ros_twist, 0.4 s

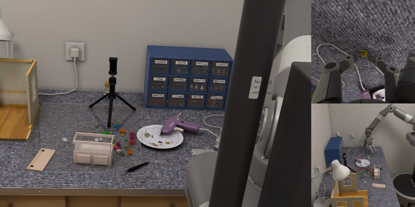R 656 -132 53, 3 -3 -100, -72 69 -4, 27, tips 0 -27 176, 30 124 158, 0 23 178, -30 124 158. Camera -558 349 767, 90 -12 -43, -9 -99 8

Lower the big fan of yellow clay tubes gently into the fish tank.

twist: {linear: {x: -0.001, y: 0.004, z: -0.035}, angular: {x: 0.00, y: 0.00, z: 0.00}}
gripper: {position: 0.028}
thumb: {thumb_x: 0.000, thumb_y: 0.000, thumb_z: 0.000}
index: {index_x: 0.000, index_y: 0.000, index_z: 0.000}
middle: {middle_x: 0.000, middle_y: 0.000, middle_z: 0.000}
ring: {ring_x: 0.000, ring_y: 0.000, ring_z: 0.000}
